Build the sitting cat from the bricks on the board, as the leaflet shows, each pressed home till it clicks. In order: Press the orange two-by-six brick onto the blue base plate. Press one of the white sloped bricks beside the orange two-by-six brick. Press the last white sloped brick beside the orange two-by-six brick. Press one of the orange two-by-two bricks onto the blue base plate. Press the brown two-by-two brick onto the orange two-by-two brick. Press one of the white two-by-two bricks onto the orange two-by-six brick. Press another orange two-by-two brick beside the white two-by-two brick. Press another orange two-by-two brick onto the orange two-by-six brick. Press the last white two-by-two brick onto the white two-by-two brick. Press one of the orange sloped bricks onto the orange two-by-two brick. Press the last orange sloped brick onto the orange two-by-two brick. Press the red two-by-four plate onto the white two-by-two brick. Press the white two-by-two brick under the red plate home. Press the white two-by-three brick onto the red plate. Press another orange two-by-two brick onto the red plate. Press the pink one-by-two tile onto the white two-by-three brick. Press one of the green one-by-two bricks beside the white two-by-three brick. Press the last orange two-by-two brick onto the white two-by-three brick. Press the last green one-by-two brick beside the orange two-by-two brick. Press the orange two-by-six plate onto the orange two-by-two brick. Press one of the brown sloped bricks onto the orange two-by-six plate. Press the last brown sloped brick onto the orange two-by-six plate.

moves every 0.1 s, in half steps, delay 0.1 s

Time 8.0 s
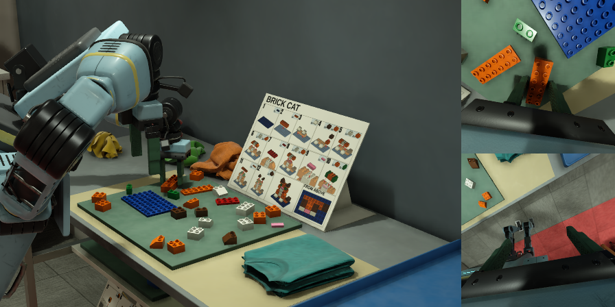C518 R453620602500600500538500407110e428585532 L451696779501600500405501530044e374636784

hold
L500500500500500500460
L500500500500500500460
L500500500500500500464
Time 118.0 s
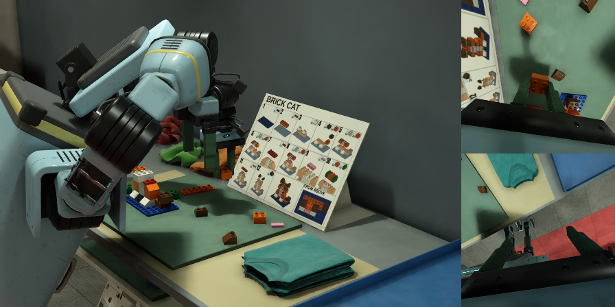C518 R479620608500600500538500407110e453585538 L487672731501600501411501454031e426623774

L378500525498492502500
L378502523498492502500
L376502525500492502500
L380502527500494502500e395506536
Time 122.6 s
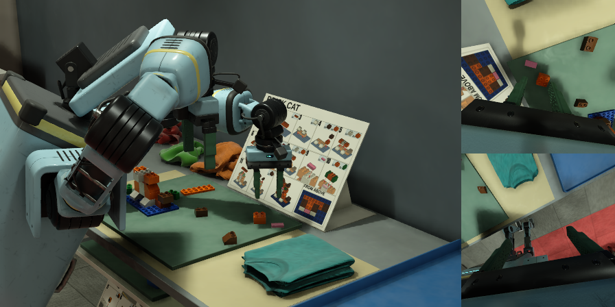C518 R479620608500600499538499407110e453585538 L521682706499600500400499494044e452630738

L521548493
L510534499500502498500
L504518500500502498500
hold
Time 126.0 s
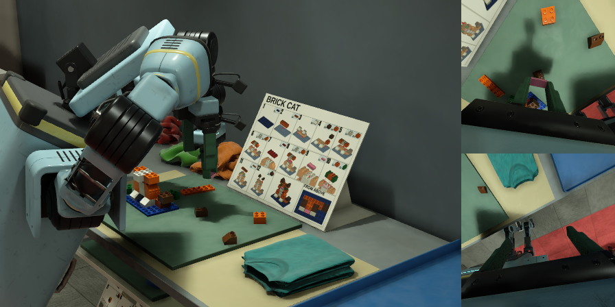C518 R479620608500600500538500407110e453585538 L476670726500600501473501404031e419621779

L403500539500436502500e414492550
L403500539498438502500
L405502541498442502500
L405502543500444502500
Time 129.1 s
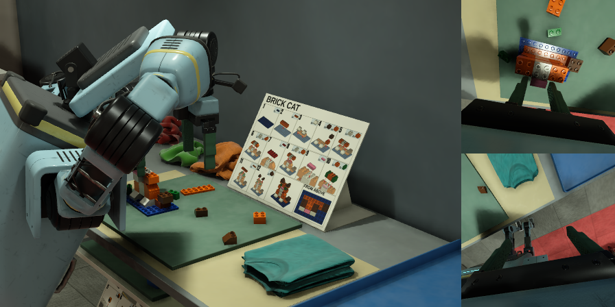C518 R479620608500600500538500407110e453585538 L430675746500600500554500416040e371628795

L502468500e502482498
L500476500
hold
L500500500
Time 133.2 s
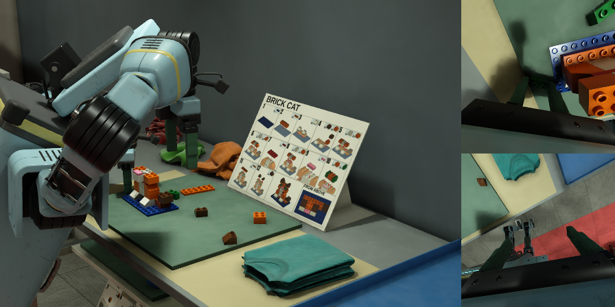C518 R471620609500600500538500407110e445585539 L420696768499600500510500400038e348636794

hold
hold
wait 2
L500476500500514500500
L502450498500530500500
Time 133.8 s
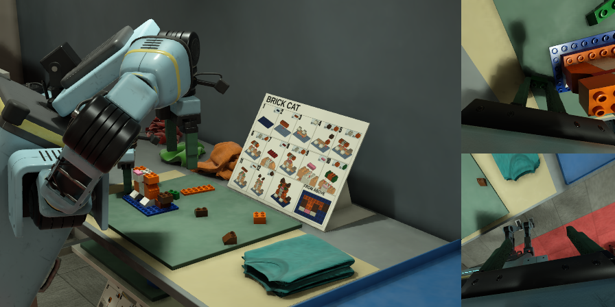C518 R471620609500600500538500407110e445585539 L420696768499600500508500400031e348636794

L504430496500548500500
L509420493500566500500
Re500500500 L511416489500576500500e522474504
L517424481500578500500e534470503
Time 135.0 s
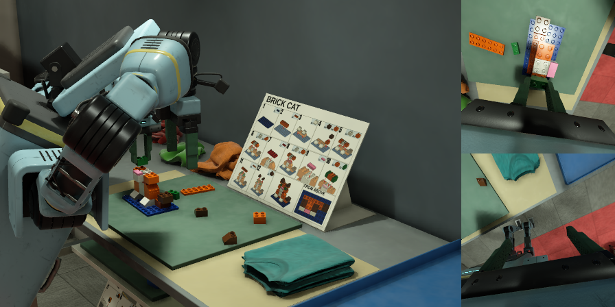C518 R471620609500600499538500407110e445585539 L432670755500600500416500446031e367626795

hold
hold
L498504500
L498510500
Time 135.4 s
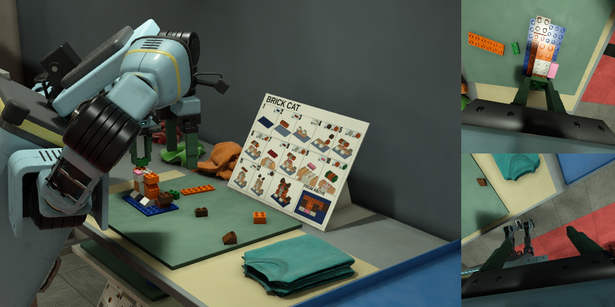C518 R471620609500600500538500407110e445585539 L432671755500600500416500446031e367626795

L498514500
L498514500
L500514500
L500518500
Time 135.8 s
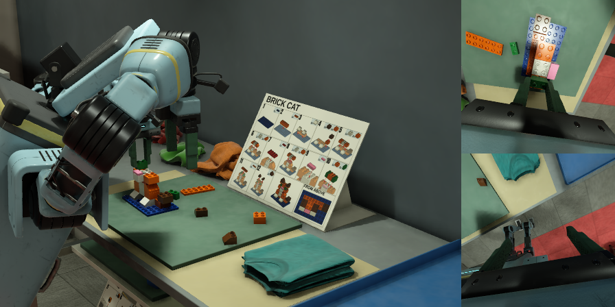C518 R470620609500600500538500407110e445585539 L432673755500600500416501446031e367627795

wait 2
L500512500
L500506500
L504504500
L506506502
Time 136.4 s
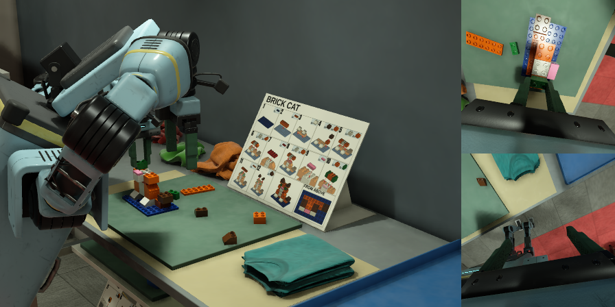C518 R470620609500600500538500407110e445585539 L432673755500600501416500446031e367627795

L504510500
L500514500
L498512500
hold
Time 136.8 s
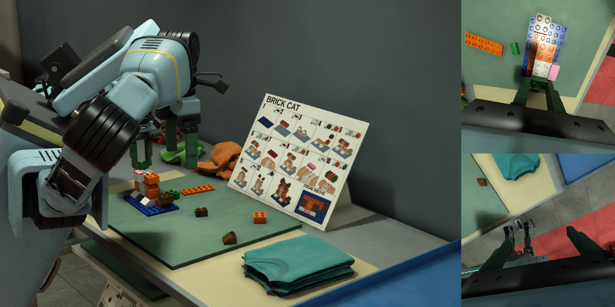C518 R470620609500600500538500407110e445585539 L433674755500600500416500446031e367628795

hold
L498506500
L498504500500500500515
L498502500500500500510
L500502500
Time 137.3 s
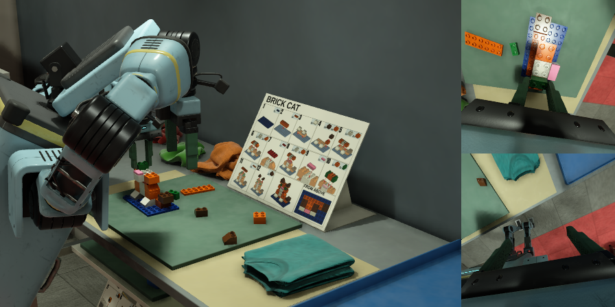C518 R471620609500600500538500407110e445585539 L432674755500600500416500446041e367628795

hold
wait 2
L504474498
L517452493500502500503
L552462474500508500500e561468490
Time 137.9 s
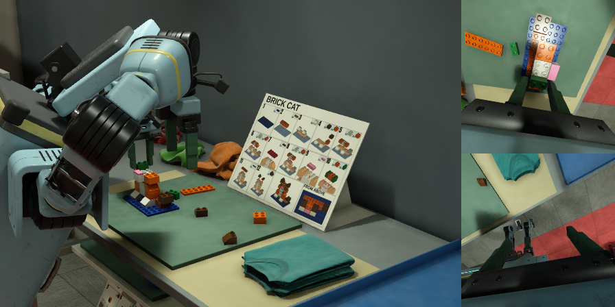C518 R470620609500600500538500407110e445585539 L433670755500600500416500446041e369626795

L586484454500512500500
L602496445500516500500
L606500446500518500500
L606500448500520500500
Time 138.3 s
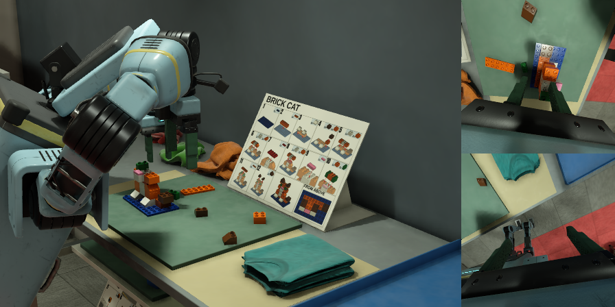C518 R471620609500600499538499407110e445585539 L449667747500600500411500453044e387621791

L606500446500522498500
L604502446500522498500e597490441
L604504446500522498500e591492435
L604506446500522498500e592498425
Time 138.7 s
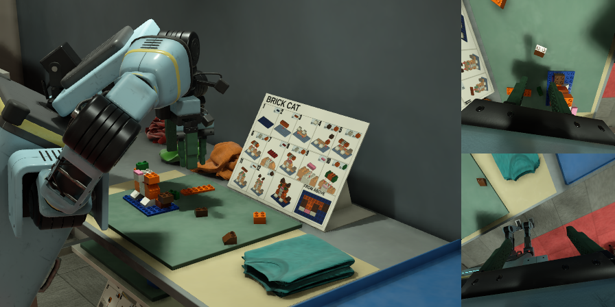C518 R471620609500600499538499407110e445585539 L475667733499600500405499470044e415619776

L604512448500524500500
L602520449500522498500
L598532449500520498500
L590548451500520498500
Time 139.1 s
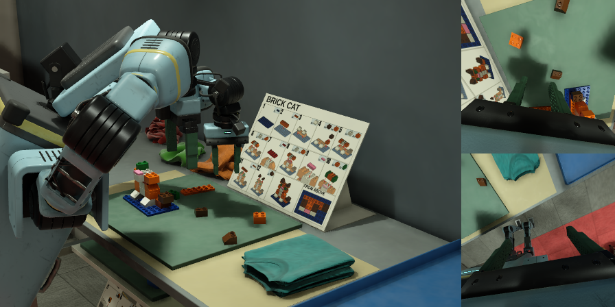C518 R471620609500600499538499407110e445585539 L494669723499600500401499484044e429621762

L579564456500518498500
L557568468500514498500
L535566483500510498500
L519552493500506498500
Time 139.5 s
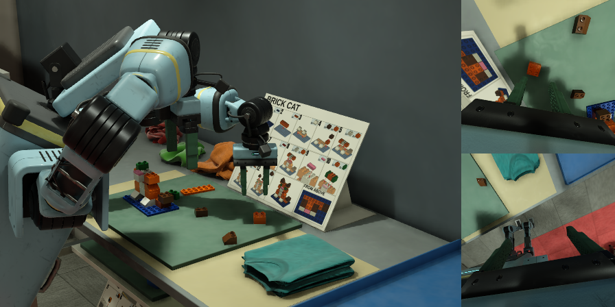C518 R471620609500600499538500407110e445585539 L512683713499600500400499498044e442630742

L506536498
L500518500
hold
hold
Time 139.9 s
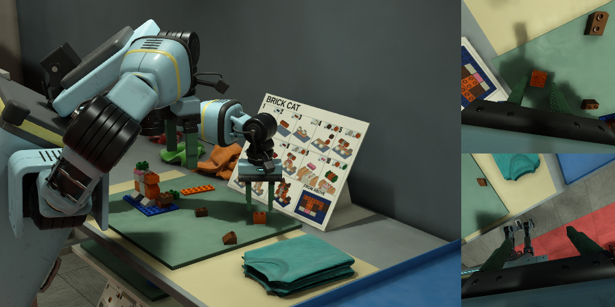C518 R471620609500600500538500407110e445585539 L513690712500600500400500500044e442633742

hold
L500514500
L500526500
L500528500
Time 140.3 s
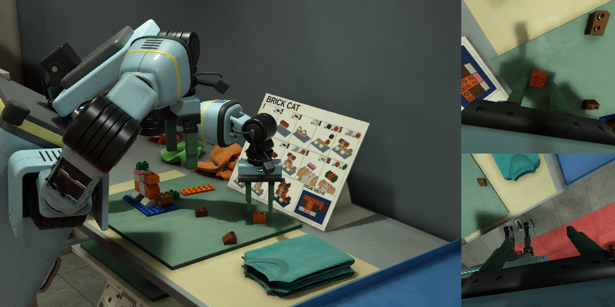C518 R470620609500600500538500407110e445585539 L513691712500600500400500500044e442633742

L502520500
L500512500
L500508500
hold
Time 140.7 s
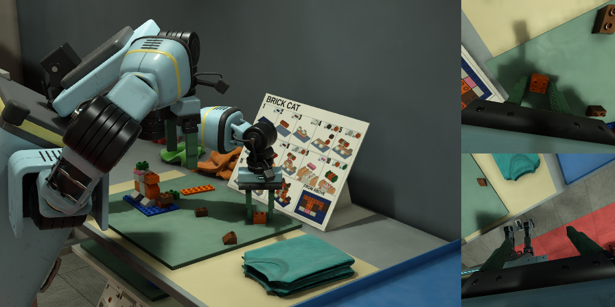C518 R471620609500600500538500407110e445585539 L513695712500600500400500500044e442636742

hold
L500500500500502500460
L500500500500502500460
L500500500500500500461
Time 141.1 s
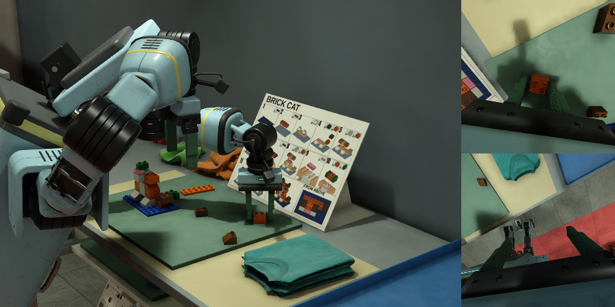C518 R471620609500600500538500407110e445585539 L513696712500600500400500501032e442636742

hold
hold
hold
L498472500500498500500
L492444503500494500500
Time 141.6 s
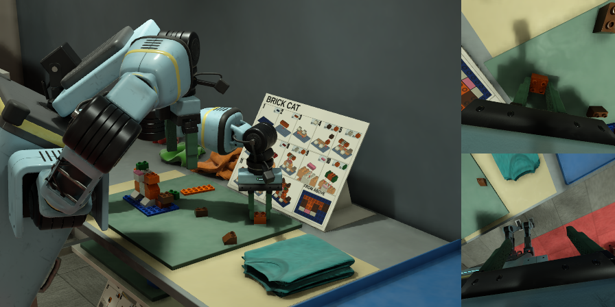C518 R471620609500600500538500407110e445585539 L513696712500600500400500501031e442636742

L477416510500490500500
L458406519500486500500
L440412528500482500500
L425430535500480500500e450452575
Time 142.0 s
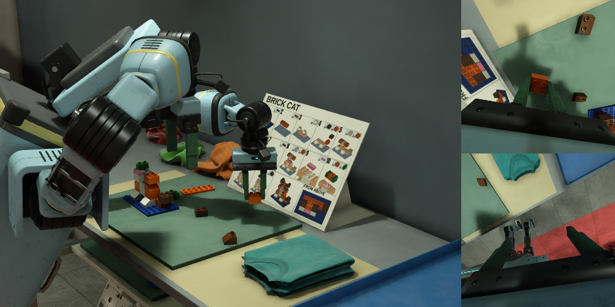C518 R471620609500600500538500407110e445585539 L507677715501600501400501492031e436625752

L411452540500480502500
L403468543500478502500
L398482547500476502500
L398488551500476502500
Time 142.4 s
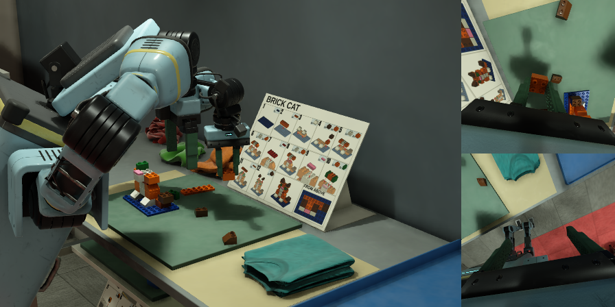C518 R471620609500600500538500407110e445585539 L490668723501600501402501478031e426620766

L396494552498478502500
L396498552498478502500
L396500552500478502500e403498559
L396502550500480502500
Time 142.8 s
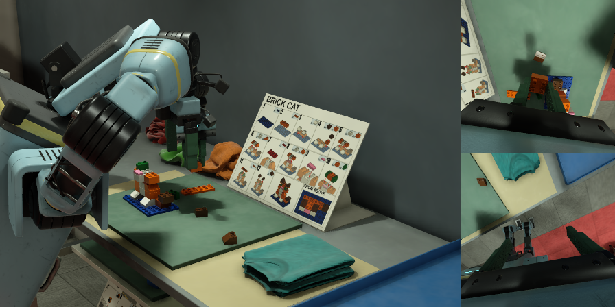C518 R471620609500600500538500407110e445585539 L468666734501600500408501462031e407620782

L394502546500482502500
L398502545500484502500
L417504540500488502500
L439506532500492502500
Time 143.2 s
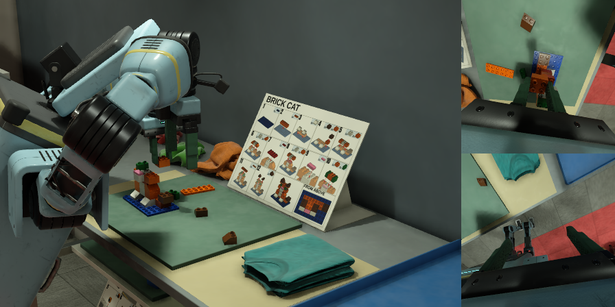C518 R470620609500600500538500407110e445585539 L446666744501600501414501450031e385621792

L467514518
L490522505
L500518500
hold
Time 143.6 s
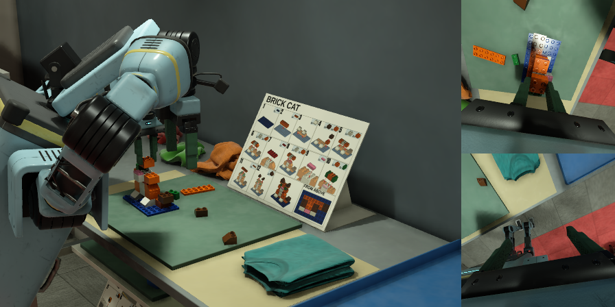C518 R470620609500600500538500407110e445585539 L437670748500600501415500447031e376625794

hold
hold
L496504506
L491510509
L493514508
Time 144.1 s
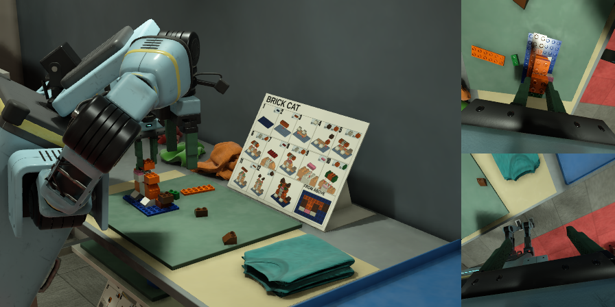C518 R471620609500600500538500407110e445585539 L437671749500600501415500447031e374625795

L498514502
L500516498
L500518498
hold
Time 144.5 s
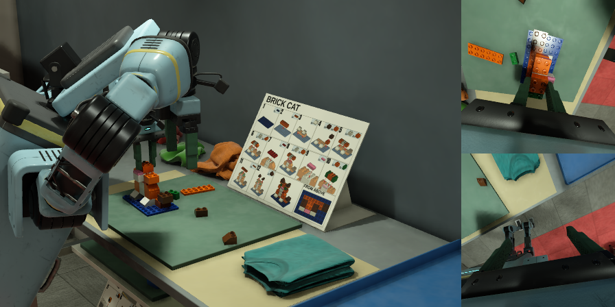C518 R470620609500600500538500407110e445585539 L436673749500600501416501446031e374626795

L500512498
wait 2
L500506498
L500502498498500500514
L500502496500500500510
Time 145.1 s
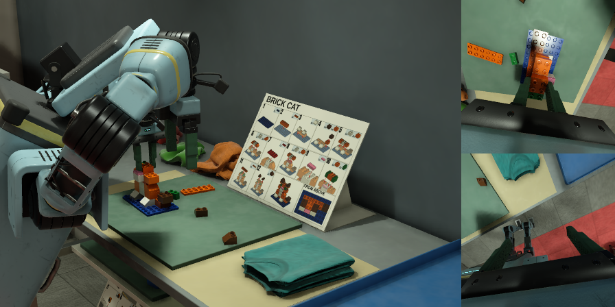C518 R470620609500600500538500407110e445585539 L436673749500600501416501446031e374627795

L500500498
hold
hold
hold
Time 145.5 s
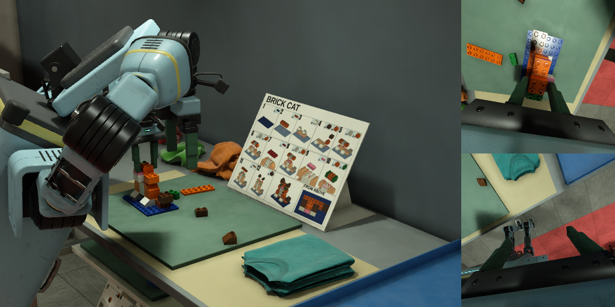C518 R470620609500600500538500407110e445585539 L436674749500600501416501446041e374627795

L504476502498512500500e502484496
L510454505498530500503
L533452510500554500500
L555470518500574500500
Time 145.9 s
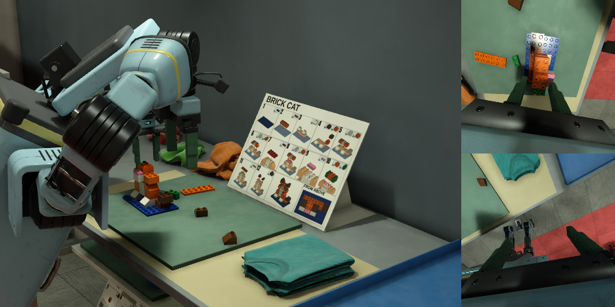C518 R470620609500600500538500407110e445585539 L439666750500600500406501467044e376623794

L561504521500586502500
L555538520502590500500e534512495
L539566515500590498500e522522498
L525580512500584498500e512532503
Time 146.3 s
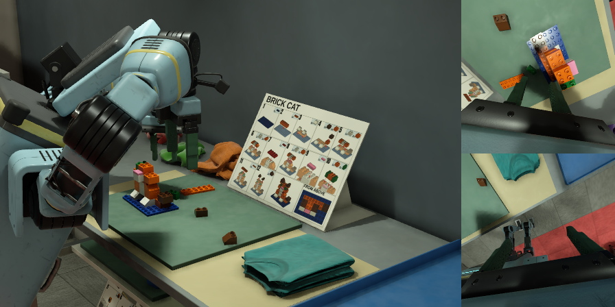C518 R471620609500600500538500407110e445585539 L451673754500600500405500532044e384626793

L512578507500560500500
L504568502500536500500
L502550500500518498500
L502536500
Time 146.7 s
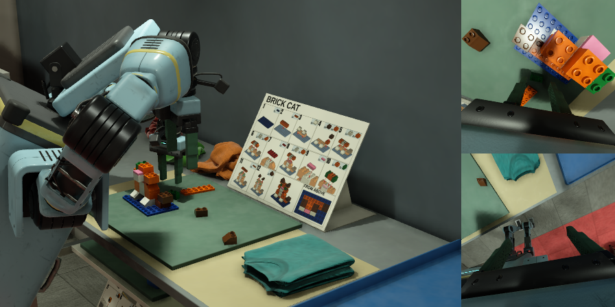C518 R471620609500600500538500407110e445585539 L452686755500600500420500559044e385631793

L500520500
hold
L500500500
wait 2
L502508502
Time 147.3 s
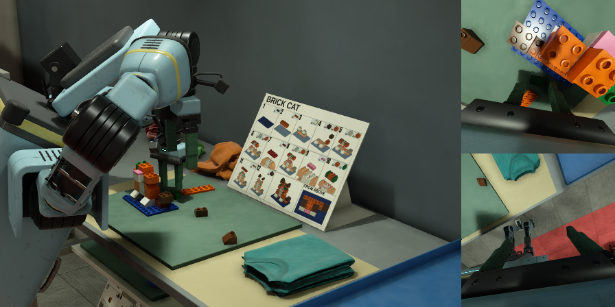C518 R470620609500600500538500407110e445585539 L453690755501600500420500560044e385633793

L502518502500498500500
L500524502
L500524502
L500518500
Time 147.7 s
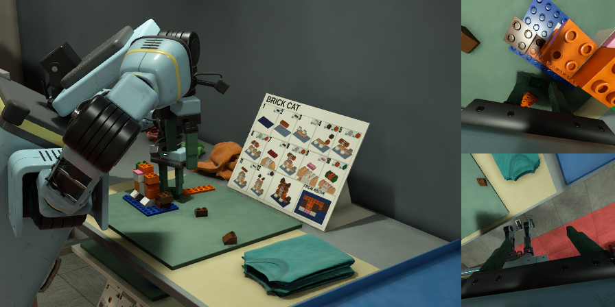C518 R471620609500600500538500407110e445585539 L453694756501600500420500559044e385635793

L500510500
L502504500
hold
hold
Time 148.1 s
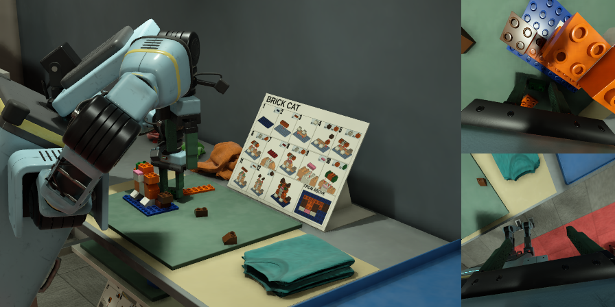C518 R471620609500600500538500407110e445585539 L453696756501600500420500559044e385636793

L500500500500500500460
L500500500500500500460
L500500500500500500461
hold
hold
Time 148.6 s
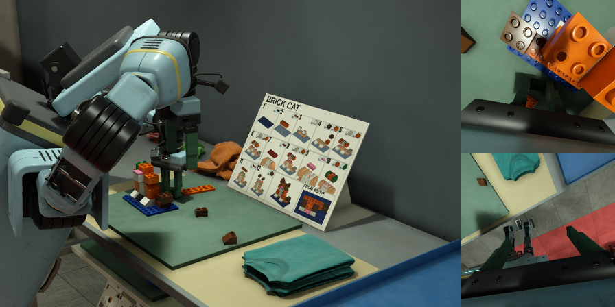C518 R471620609500600500538500407110e445585539 L453696756501600500420500559031e386636793

hold
L500478500500490500500
L500454500500476500500
L500434498500458500500e502470498
L498426494500442502500e502464498
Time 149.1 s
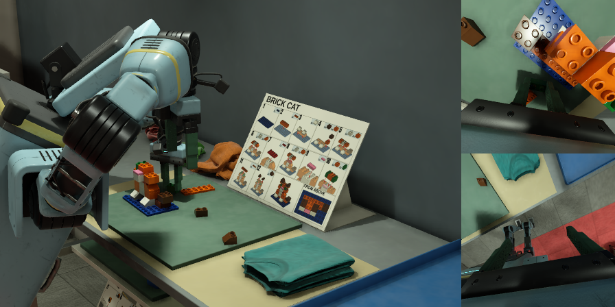C518 R471620609500600500538500407110e445585539 L453687756501600500410501544031e385632793

L497426492500434502500e502468498
L491430489500430500500e500470496
L483434485500428500500e494470498
L476438478500430500500
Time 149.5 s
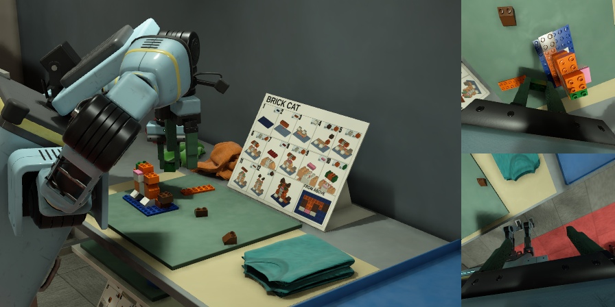C518 R471620609500600500538500407110e445585539 L452673754500600500400500500031e385627793

L463458463500434500500
L453480454500438500500
L459502459500454502500
L470514470500472502500
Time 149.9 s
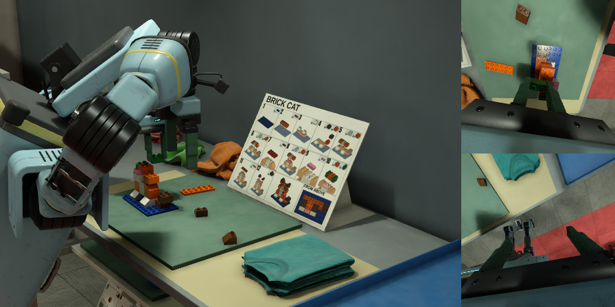C518 R470620609500600500538500407110e445585539 L442666745500600501413501452031e383622792

L485520485
L494522496
L498518500
L500512500
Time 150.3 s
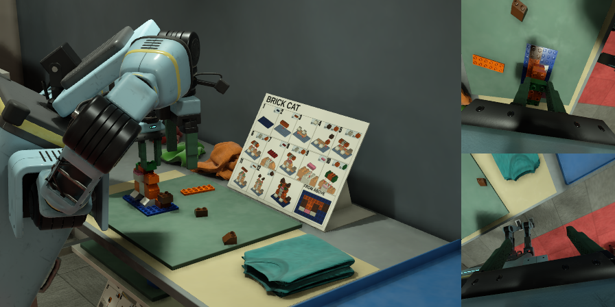C518 R471620609500600500538500407110e445585539 L440670743500600501415500447031e382624793

hold
hold
hold
L496504506
L493510512
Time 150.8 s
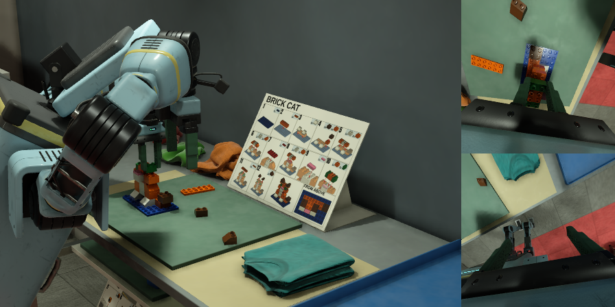C518 R471620609500600500538500407110e445585539 L440671743500600501415500447031e383624793

L495512508e488498503
L500510502
L500512498
L500514498
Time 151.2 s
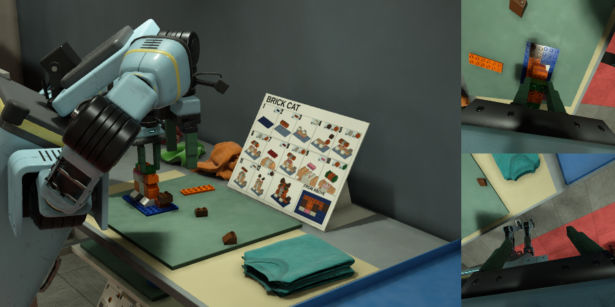C518 R470620609500600500538500407110e445585539 L439673744500600501415500447031e381624793

hold
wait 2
L500506500
L500502500498500500515
L500500500498500500510
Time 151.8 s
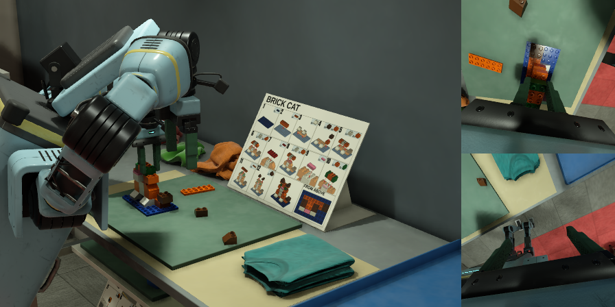C518 R470620609500600500538500407110e445585539 L439673744500600501415501447031e380625793

hold
hold
hold
hold
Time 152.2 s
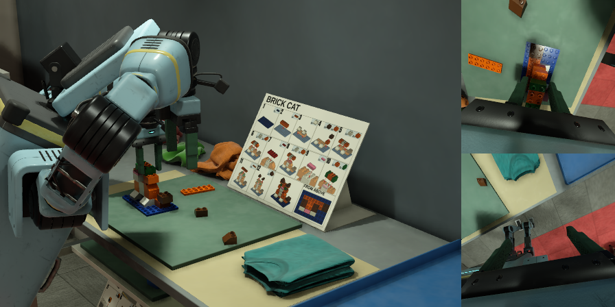C518 R470620609500600500538500407110e445585539 L439673744500600500415500447041e380625793

L502476500500496500500
L508454507500492500503
L530458524500474502500
L555476544500454502500
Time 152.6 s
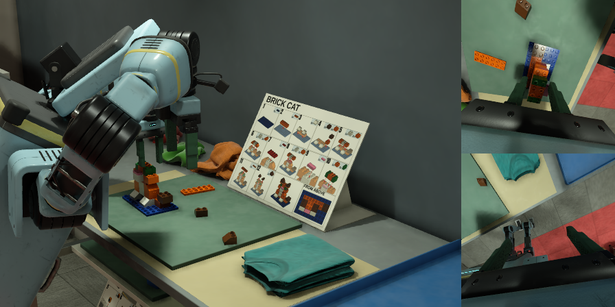C518 R470620609500600500538500407110e445585539 L442666746500600500421500439044e382623793

L564496551500440500500
L560510551502434500500e523496494
L557518548502430500500e527498492
L557522546502428498500e527500492
